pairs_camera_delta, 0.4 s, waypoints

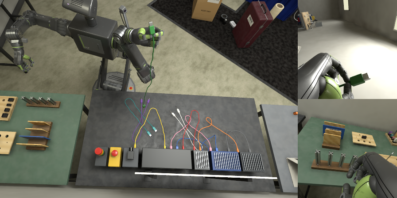R -807 -212 1165, 30 50 81, -35 85 -40, 4, tips 17 33 106, 18 61 108, 6 44 74, -10 40 66, -21 39 59. L 19 -222 603, 20 50 -84, -98 17 -13, 0, tips 17 -37 107, 19 -52 108, 6 -45 63, -10 -43 56, -22 -42 51. Base. Camera 1258, 6 -40 -92

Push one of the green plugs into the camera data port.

R: position x=+0 y=+0 z=+0 thumb thumb_x=+0 thumb_y=+0 thumb_z=+0 index index_x=+0 index_y=+0 index_z=+0 middle middle_x=+0 middle_y=+0 middle_z=+0 ring ring_x=+0 ring_y=+0 ring_z=+0 little little_x=+0 little_y=+0 little_z=+0 | L: position x=-6 y=+1 z=+1 rotation rx=+0.5 ry=+0.3 rz=+1.0 thumb thumb_x=+1 thumb_y=-5 thumb_z=-2 index index_x=+1 index_y=+4 index_z=-2 middle middle_x=+0 middle_y=+0 middle_z=+0 ring ring_x=+0 ring_y=+0 ring_z=+0 little little_x=+0 little_y=+0 little_z=+0 | base forward=+0 left=+0 turn_left=+0.0
